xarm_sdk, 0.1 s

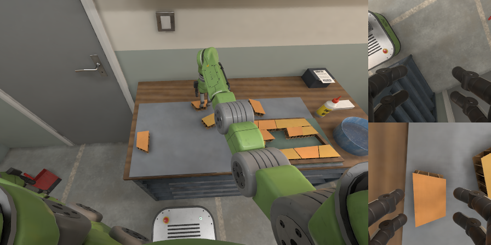R 677 -128 74, 0 0 -100, -99 -16 0, 61, tips 18 -39 147, 18 38 147, -18 39 147, -18 -39 146. L 228 526 118, 0 0 -100, 48 87 0, 56, tips 18 36 147, 18 -36 146, -18 -36 147, -18 37 147. Base. Head -3 56. Camera 105 -2 713, 55 -3 -83, -5 -100 0
right.set_servo_cartesian([676.9, -127.6, 73.8, 179.7, -0.2, -80.8])
right.set_gripper_position(413)
right.move_thumb(18.4, -38.9, 146.7)
right.move_index(18.4, 38.3, 146.6)
right.move_middle(-18.4, 39.5, 147.1)
right.move_ring(-18.4, -39.3, 146.4)
left.set_servo_cartesian([228.3, 526.0, 118.4, -180.0, 0.2, 151.0])
left.set_gripper_position(375)
left.move_thumb(18.4, 35.6, 146.5)
left.move_index(18.4, -36.0, 146.4)
left.move_middle(-18.4, -35.9, 146.6)
left.move_ring(-18.4, 36.5, 146.9)
base.move(0.0, 0.0, 0.0)
head.move(-2.6, 56.1)

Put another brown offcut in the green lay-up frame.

right.set_servo_cartesian([676.9, -128.2, 72.6, 179.9, -0.3, -80.5])
right.set_gripper_position(415)
right.move_thumb(18.4, -38.7, 146.7)
right.move_index(18.4, 38.9, 146.7)
right.move_middle(-18.4, 39.7, 147.0)
left.set_servo_cartesian([228.7, 526.1, 118.2, -180.0, 0.2, 151.0])
left.set_gripper_position(378)
left.move_thumb(18.4, 35.0, 146.5)
left.move_index(18.4, -36.6, 146.4)
left.move_middle(-18.4, -36.2, 146.7)
left.move_ring(-18.4, 36.7, 146.8)
base.move(0.0, -0.1, 0.0)
